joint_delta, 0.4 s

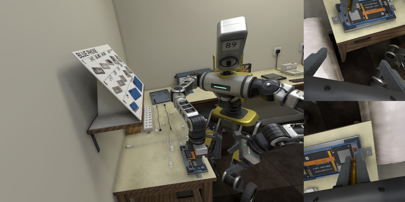R joints 92 -14 -94 46 -86 88 -83, 493 111 56, 0 0 -100, 59 81 0, 9. L joints 48 75 -50 120 98 -60 -29, 409 213 67, 25 -56 -79, -92 -40 0, 107. Torso joints 332. Base. Camera 899 425 612, -51 -75 -41, -77 62 -17

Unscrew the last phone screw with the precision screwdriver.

R501507500512500500505491 B500500500
